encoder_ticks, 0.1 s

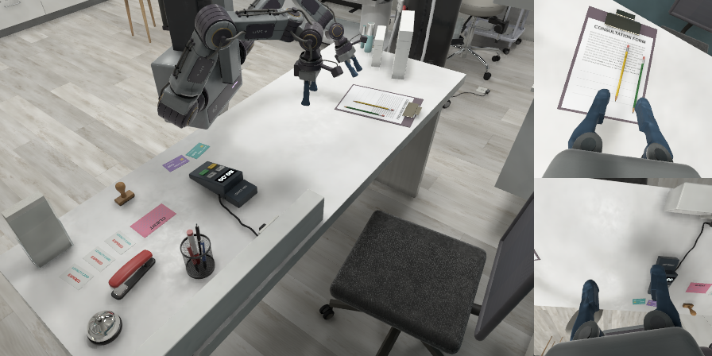R joints 155 -6 46 87 38 -66 9, 367 -19 316, 0 0 -100, 0 -100 0, 72. L joints 146 38 -34 95 -24 -14 -48, 429 481 148, 58 -9 -81, -15 -99 0, 36. Torso joints 480. Base. Camera 639 -1069 962, -28 69 -67, 94 34 -4
3806,1985,2574,3041,2482,1295,2149,72,3710,2478,1663,3131,1772,1884,1506,36,480,0,0,2048

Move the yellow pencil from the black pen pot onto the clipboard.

3807,1985,2573,3041,2482,1295,2149,72,3724,2472,1655,3136,1771,1875,1508,36,480,0,0,2048
